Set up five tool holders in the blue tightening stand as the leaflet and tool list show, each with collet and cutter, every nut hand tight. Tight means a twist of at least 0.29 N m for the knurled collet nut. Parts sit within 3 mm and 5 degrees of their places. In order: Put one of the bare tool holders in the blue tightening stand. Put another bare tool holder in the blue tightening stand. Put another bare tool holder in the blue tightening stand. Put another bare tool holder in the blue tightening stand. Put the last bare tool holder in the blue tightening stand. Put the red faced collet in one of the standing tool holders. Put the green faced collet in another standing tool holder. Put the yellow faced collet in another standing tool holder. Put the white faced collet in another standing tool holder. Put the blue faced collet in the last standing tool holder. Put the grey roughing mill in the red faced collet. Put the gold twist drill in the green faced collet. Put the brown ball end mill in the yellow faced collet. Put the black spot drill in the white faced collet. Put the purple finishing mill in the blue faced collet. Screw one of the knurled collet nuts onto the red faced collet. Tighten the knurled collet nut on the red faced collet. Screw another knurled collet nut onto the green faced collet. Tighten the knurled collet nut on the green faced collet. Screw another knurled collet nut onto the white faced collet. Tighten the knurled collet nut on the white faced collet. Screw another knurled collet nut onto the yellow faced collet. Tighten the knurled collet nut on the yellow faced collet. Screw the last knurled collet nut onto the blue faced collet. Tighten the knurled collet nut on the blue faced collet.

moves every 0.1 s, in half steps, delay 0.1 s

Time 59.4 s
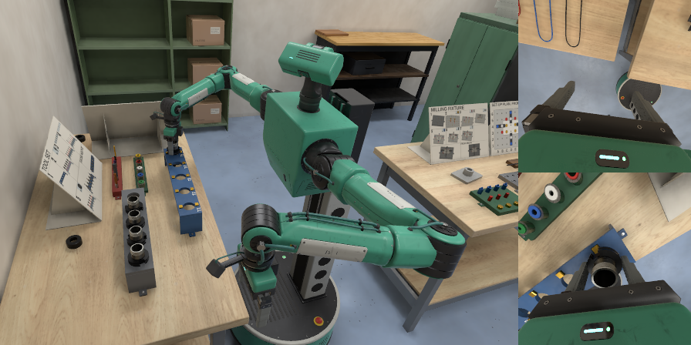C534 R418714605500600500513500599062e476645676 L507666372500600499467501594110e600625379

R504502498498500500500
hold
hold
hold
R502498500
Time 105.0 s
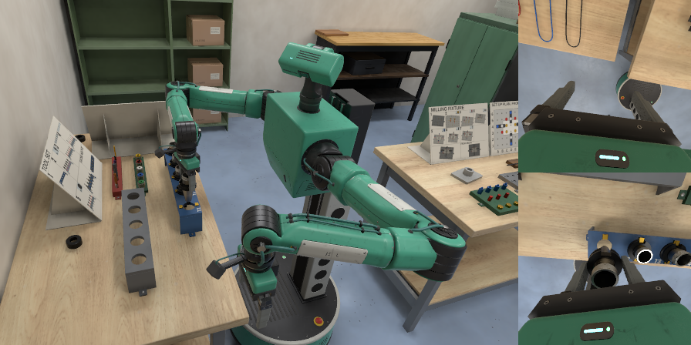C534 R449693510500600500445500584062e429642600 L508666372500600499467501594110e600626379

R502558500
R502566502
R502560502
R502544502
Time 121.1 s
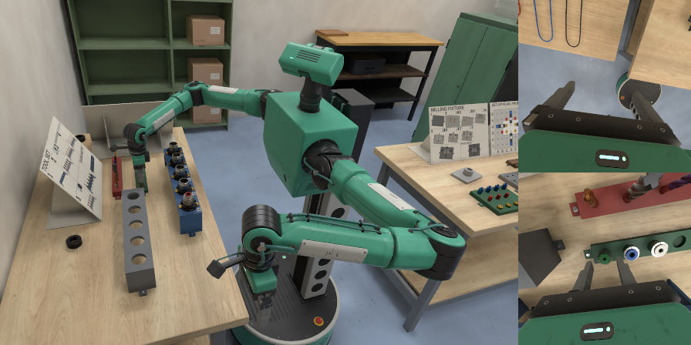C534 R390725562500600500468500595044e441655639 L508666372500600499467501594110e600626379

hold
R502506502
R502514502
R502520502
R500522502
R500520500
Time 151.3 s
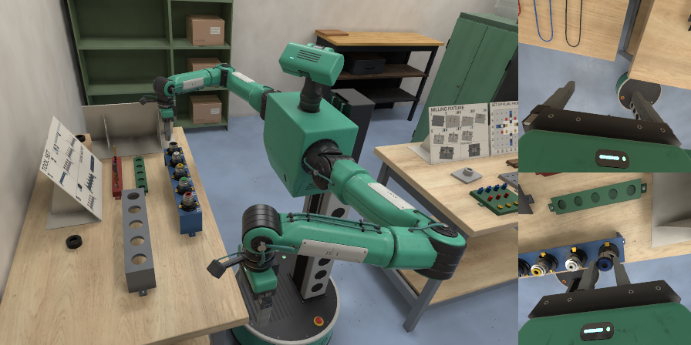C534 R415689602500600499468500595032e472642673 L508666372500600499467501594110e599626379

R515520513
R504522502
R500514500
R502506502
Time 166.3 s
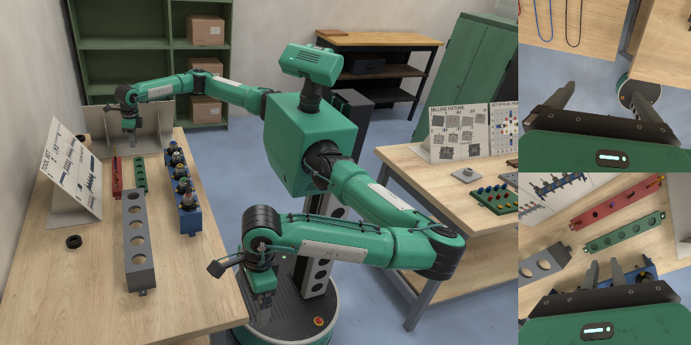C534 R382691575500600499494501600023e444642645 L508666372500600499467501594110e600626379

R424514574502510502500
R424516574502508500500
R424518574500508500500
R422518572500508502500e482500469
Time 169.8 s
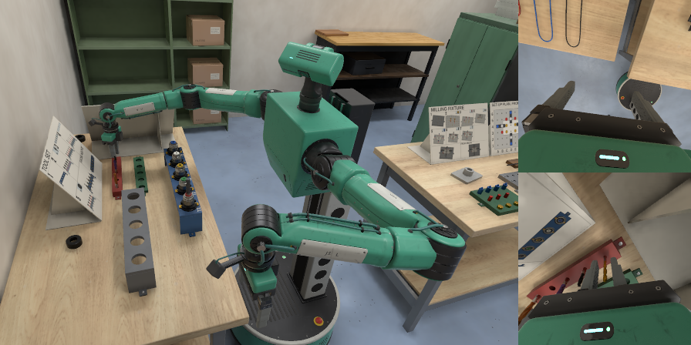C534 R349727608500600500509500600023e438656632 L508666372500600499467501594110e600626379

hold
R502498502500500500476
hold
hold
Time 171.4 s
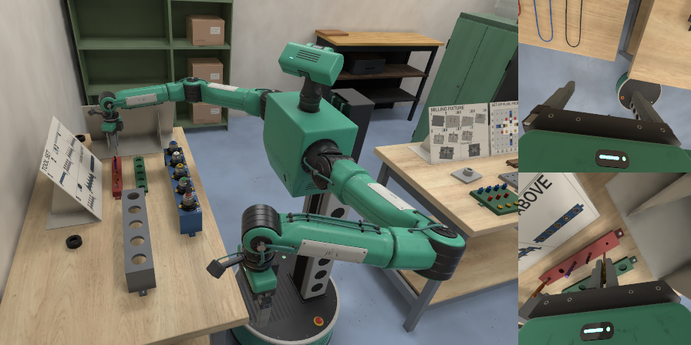C534 R354711604500600500505500600006e441649638 L508666372500600499467501594110e600626379

R587466434498490498500
R588470432500490498500
R588470432500490498500e511484517
R588470432498490498500
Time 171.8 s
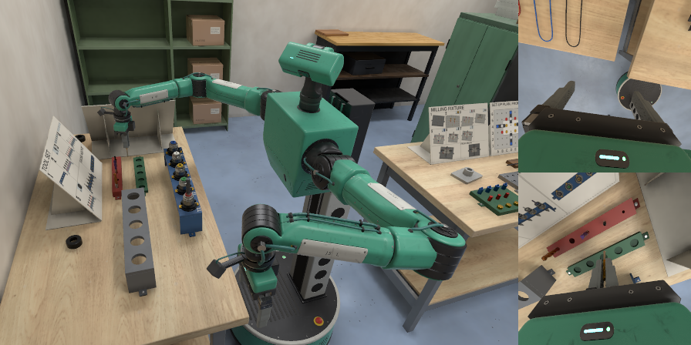C534 R372703590500600501498499600005e446647647 L508666372500600499467501594110e600626379

R587470434498490498500
R587470434500490498500
R586470432500490500500
R586470432498490500500
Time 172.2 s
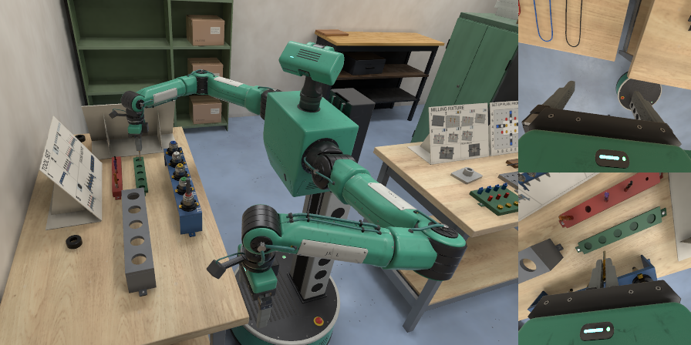C534 R390697575500600500490500600005e447644649 L508666372500600499467501594110e600626379

R588470432498490498500
R588470432500490498500e483486475 Le498494502
R586470432500490498500e480482469
R586470432500490498500
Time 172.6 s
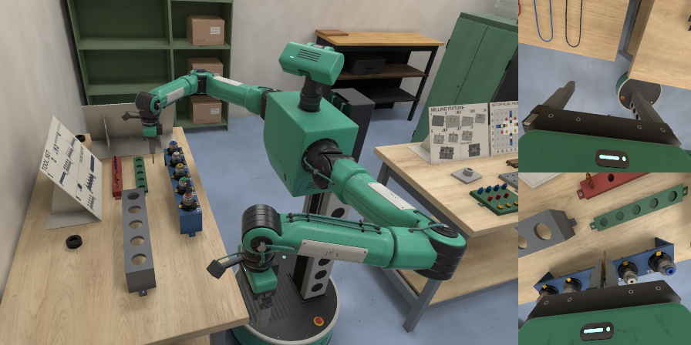C534 R408691561500600500483500599005e445642646 L508666372500600499467501594110e599625379

R585468434498490498500
R585470434498490500500
R585472436500490500500
R583478438500490498500
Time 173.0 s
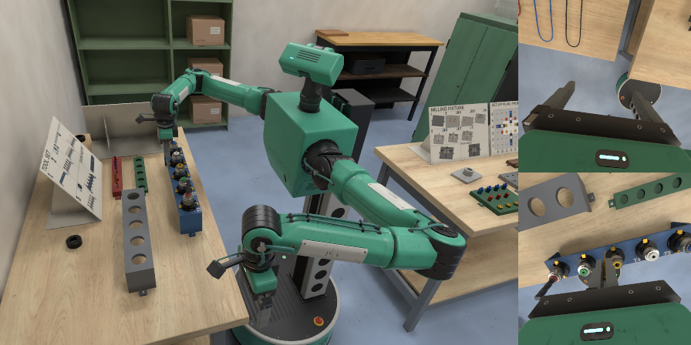C534 R426684546500600500476500597005e440639638 L508666372500600499467501594110e600625379

R575488444500490498500
R550510462498492500500
R525528485498496500500e493510482
R508528498e498508498
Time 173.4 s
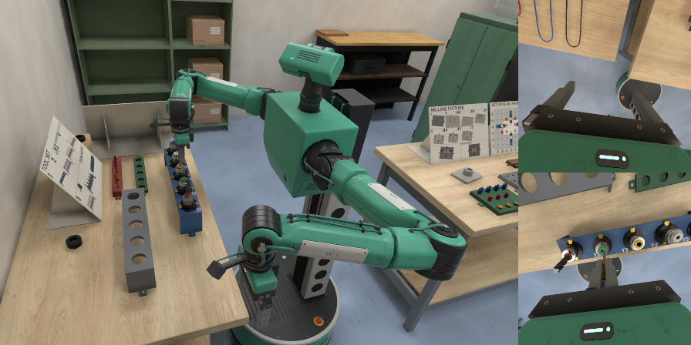C534 R441683534500600500469499595005e435638626 L508666372500600499467501594110e599625379

R502516502
R500508502
R500502502
hold
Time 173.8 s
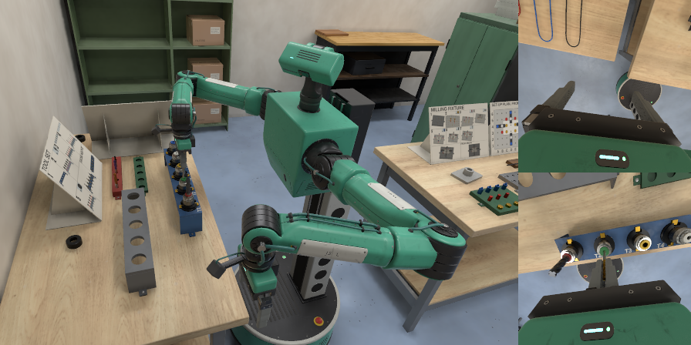C534 R442687533500600500469500595005e435639626 L508666372500600499467501594110e600625379

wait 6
R502500504
hold
hold
hold
R502506502
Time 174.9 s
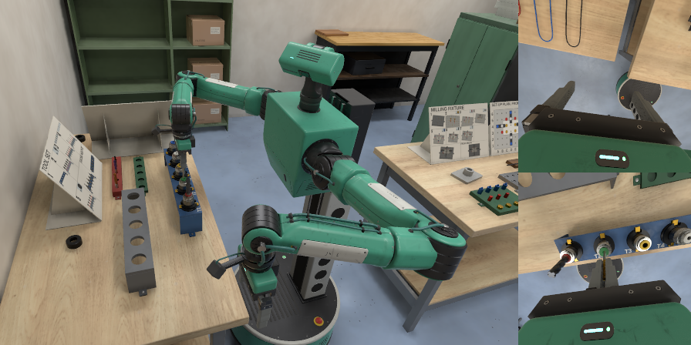C534 R442688534500600500469500595005e435639626 L508666372500600499467501594110e600625379

R502514502
R502522502
R502532502
R500550502
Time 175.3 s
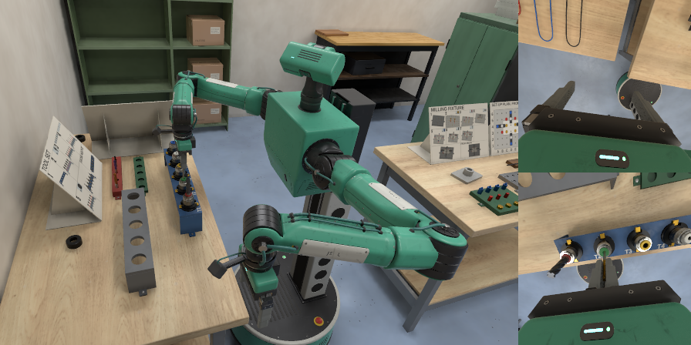C534 R442689534499600500469500595006e435639626 L508666372500600499467501594110e599625379

R500556500
R500540502
R502524504
R502512504
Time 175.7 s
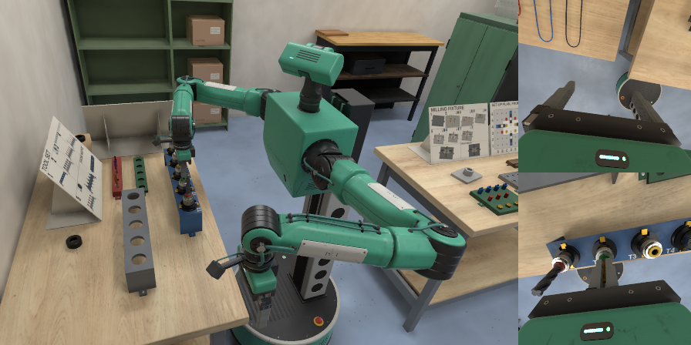C534 R442699533500600500469500595005e435645626 L508666372500600499467501594110e599625379

hold
hold
R502502502500500500517
hold
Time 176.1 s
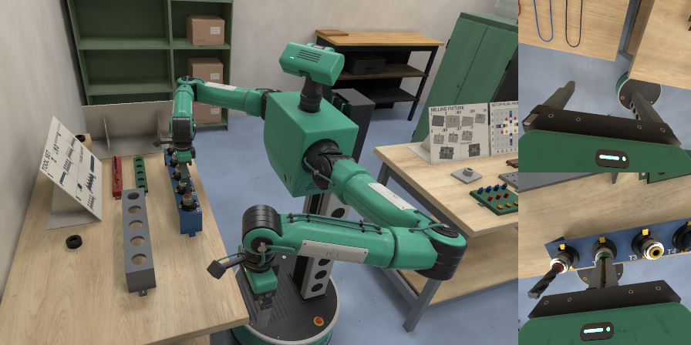C534 R442700533500600500469500595008e435645626 L508666372500600499467501594110e600625379

hold
hold
R502496502
R500484502
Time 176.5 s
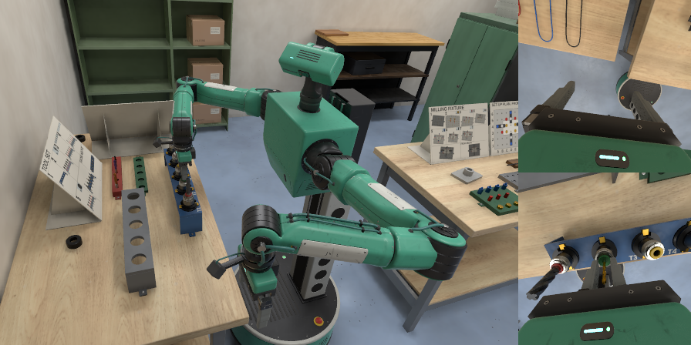C534 R442700533500600500469500595022e435646626 L508666372500600499467501594110e600625379

R500464502
R500436504
R498416506
R475422511
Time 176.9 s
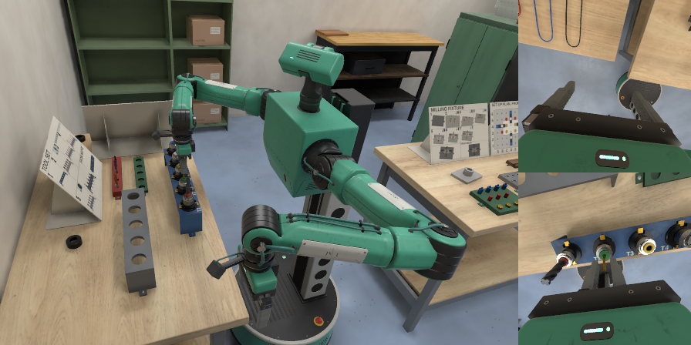C534 R442690534500600500469500595022e435642626 L508666372500600499467501594110e600625379

R447442515500498500508e505472510
R423480524e507490514
R409512527e507506518
R402528529
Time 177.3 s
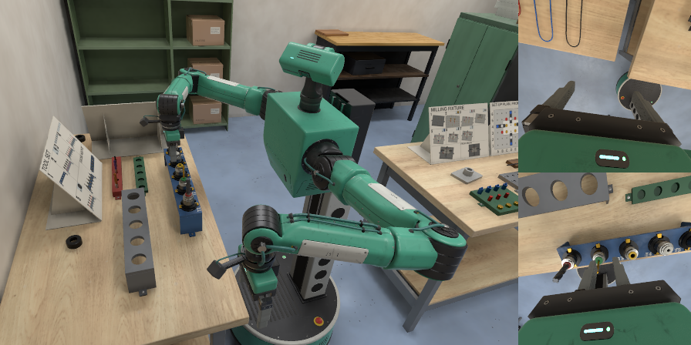C534 R429681537500600500468500595030e436637629 L508666372500600499467501594110e600625379

R402528529
R402530529
R402528529
R402528529
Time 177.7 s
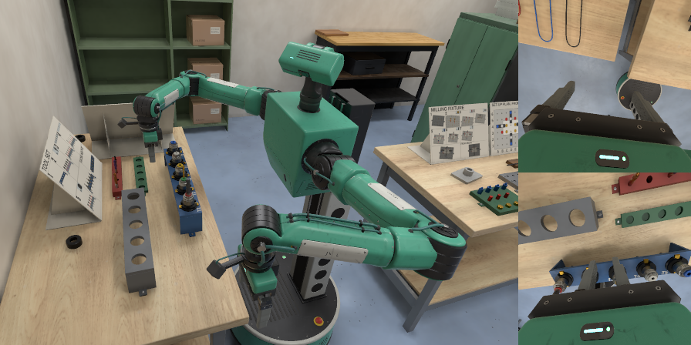C534 R408687543501600500468500595030e437640631 L508666372500600499467501594110e600625379

R402528529
R402528529
R403530527
R405532527
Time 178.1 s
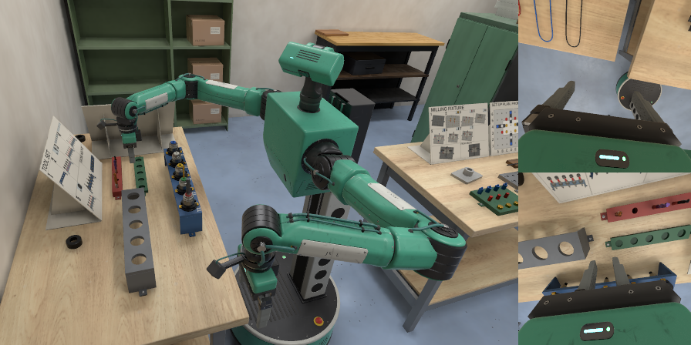C534 R386694549501600500468500595030e436643629 L508666372500600499467501594110e600625379

R409540527
R429554520
R451566514500500500500
R476558509
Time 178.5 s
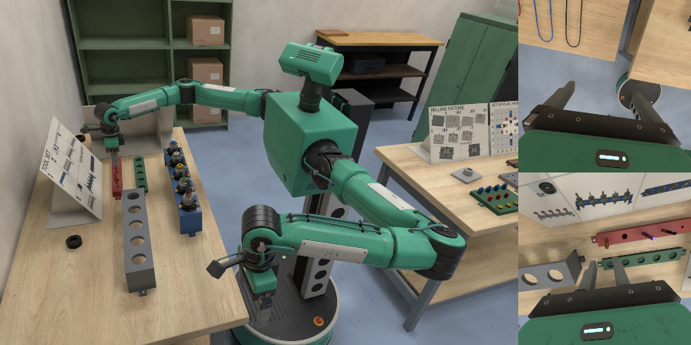C534 R369703554501600500468500595030e433647622 L507666372500600499467501594110e600626379

R492542504
R500524502
R502514502
R502506500500500502500
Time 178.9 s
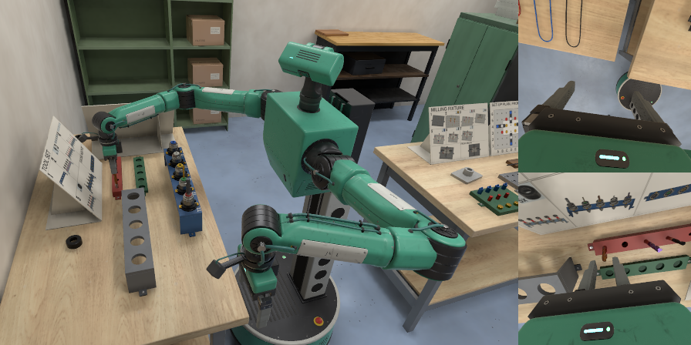C534 R367712555501600500468500595030e433651620 L508666372500600499467501594110e600626379

R502504500
hold
hold
L504498502
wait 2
R500508502
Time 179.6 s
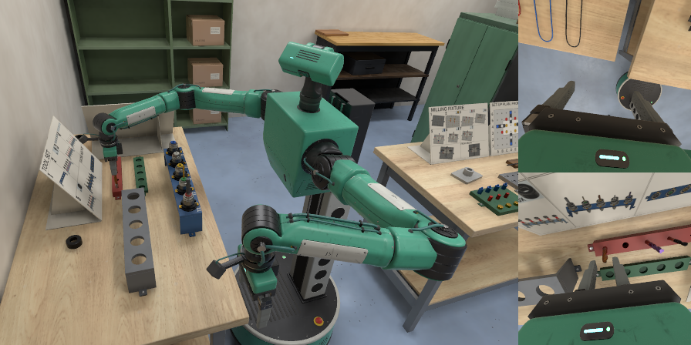C534 R367713554500600500468500595030e433651620 L508666372500600499467501594110e600626379

R500520502
R502538504e498510492
R502550504
R502548502
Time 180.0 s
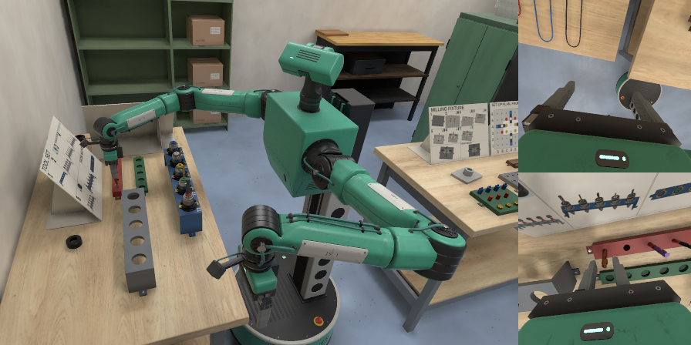C534 R366719555500600500468500595030e433653619 L508666372500600499467501594110e600626379

R502540502
R502526502
R502516502
R502506502
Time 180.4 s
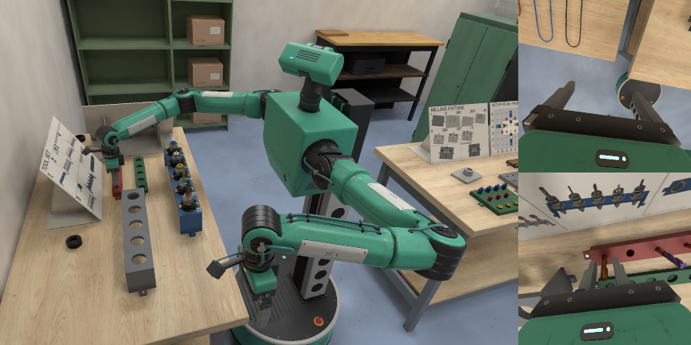C534 R366727555500600500468500595030e433656618 L508666372500600499467501594110e600626379

hold
hold
R502498502500500500470
hold
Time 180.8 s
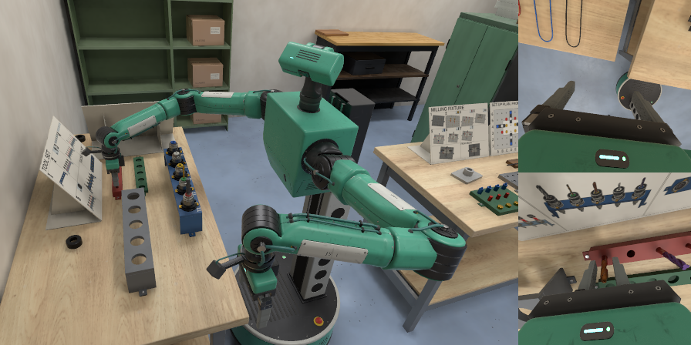C534 R367727555500600500468500595030e433657618 L508666372500600499467501594110e600626379

hold
hold
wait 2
R500480502
R502458502
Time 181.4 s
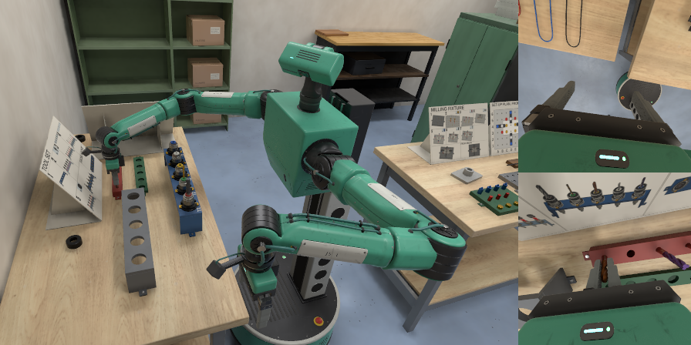C534 R367727555500600500468500595011e433657618 L508666372500600499467501594110e600626379

R506428502
R516406503
R540402504
R568414505
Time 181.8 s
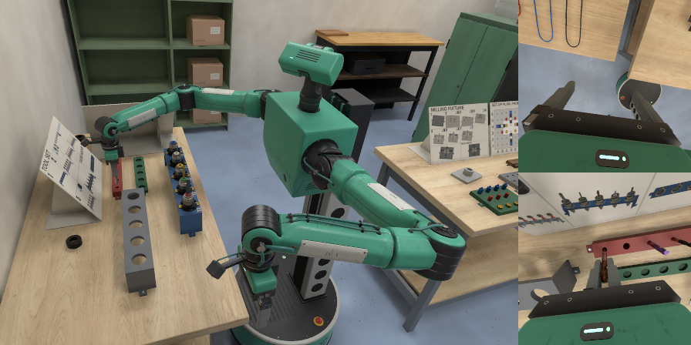C534 R368714555500600500468500595011e433651621 L507666372500600499467501594110e600626379

R590434509
R602448507
R606456507
R606456505
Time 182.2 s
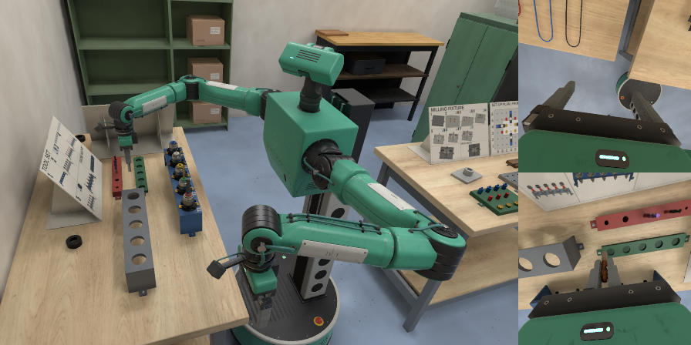C534 R385699555499600500468500595011e438645633 L508666372500600499467501594110e600626379

R608458507
R610458508e522480537
R610456508
R608458507
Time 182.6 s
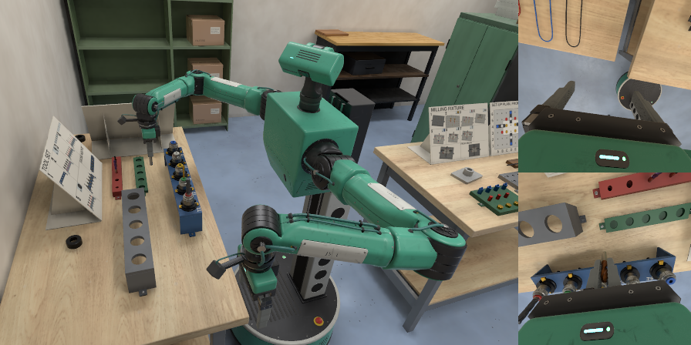C534 R408690556500600500468500595011e443641643 L508666372500600499467501594110e600625379

R604464505
R596476505
R566500503
R534524504
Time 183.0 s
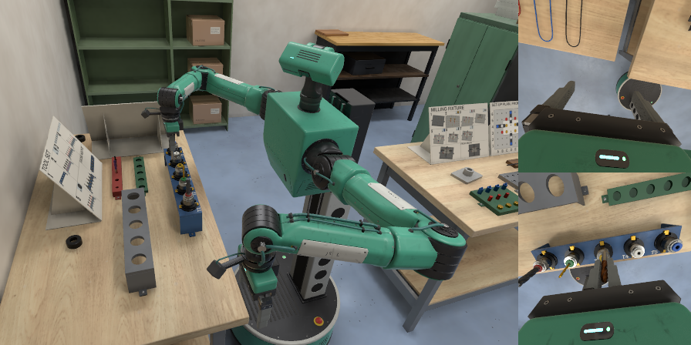C534 R429682557500600500468500595011e446639648 L508666372500600499467501594110e600625379

R512528503
R504518502
R502508502
R502504502
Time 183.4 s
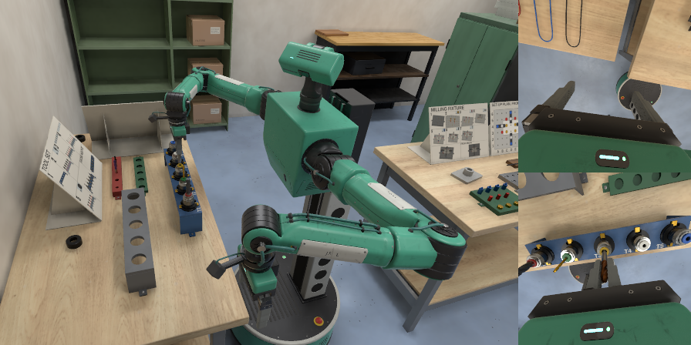C534 R434687557501600500468500595011e447641649 L507666372500600499467501594110e599625379

hold
hold
hold
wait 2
R504504500500502502500
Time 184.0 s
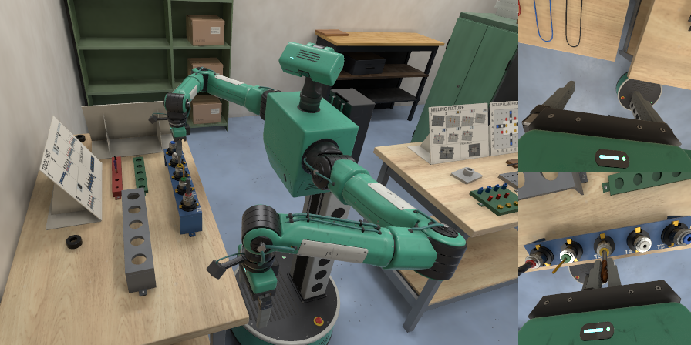C534 R434688557501600500468500595011e447641649 L508666372500600499467501594110e599625379

R504512500
R504518500e498502496
R504522502e500504500
R502532502e500510500
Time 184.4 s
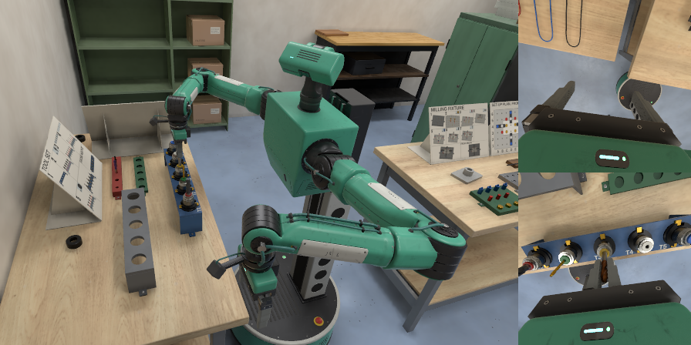C534 R434691557500600500469500595011e447642649 L508666372500600499467501594110e600625379

R502540502
R502536502
R500526502
R502512502
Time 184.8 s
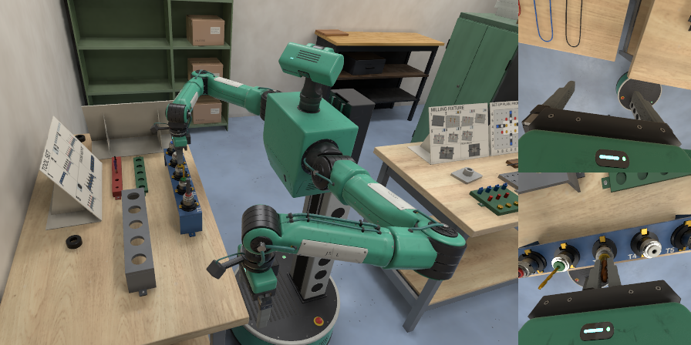C534 R434699557500600500469500595011e447644649 L508666372500600499467501594110e599625379

hold
hold
hold
R500500502500500500517
hold
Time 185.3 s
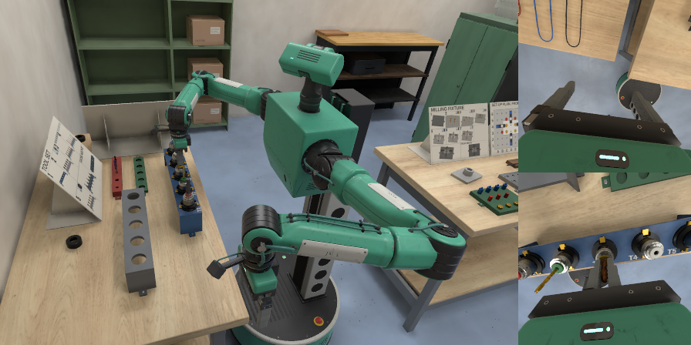C534 R434700557500600500469500595011e447645649 L508666372500600499467501594110e600625379

hold
hold
R502490502
R502472502
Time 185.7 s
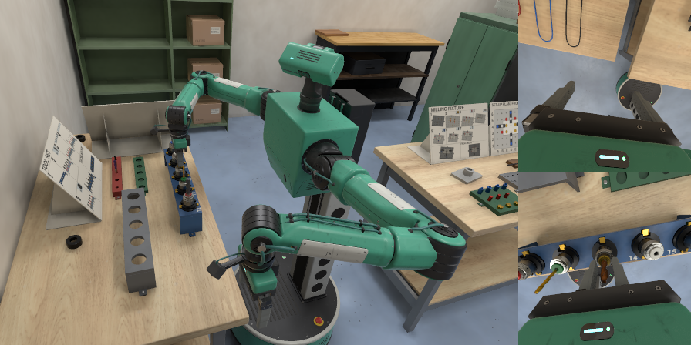C534 R434700557500600500469500595028e447645649 L508666372500600499467501594110e600625379

R502444502
R502416502
R481418511500502500500
R447446527500506500500
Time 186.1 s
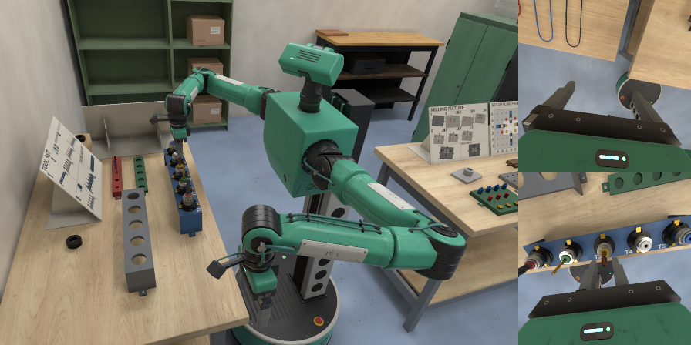C534 R434686557500600500469500595028e447641649 L508666372500600499467501594110e600625379

R420484540500508500497e509490510
R405512547500508500500
R401526549500508502500
R401530549500508502500
